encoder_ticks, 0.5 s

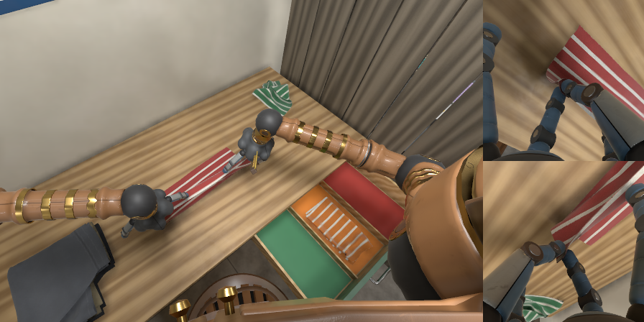R joints 64 53 -104 115 42 -80 32, 619 -187 942, 27 12 -95, 88 37 30, 0, tips 0 -10 180, 116 0 177, -1 9 180, -115 0 177. L joints 50 77 -130 134 36 -82 -59, 462 191 945, 28 11 -95, 88 36 30, 0, tips 0 9 181, 116 0 177, 0 -7 182, -115 0 177. Torso joints 508. Base. Head -15 57. Camera 104 -18 1739, 52 -14 -84, -26 -97 0
2775,2650,862,3358,2521,1143,2416,0,0,-10,180,116,0,177,-1,9,180,-115,0,177,2618,2920,574,3577,2453,1113,1373,0,0,9,181,116,0,177,0,-7,182,-115,0,177,508,0,0,2048,1878,2696

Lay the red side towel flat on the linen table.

2904,2623,737,3398,2427,1232,2405,0,0,1,174,116,0,177,0,-7,172,-115,0,177,2583,2848,485,3579,2316,1042,1457,0,0,-5,173,115,0,177,0,12,173,-116,0,176,508,0,0,2048,1877,2697
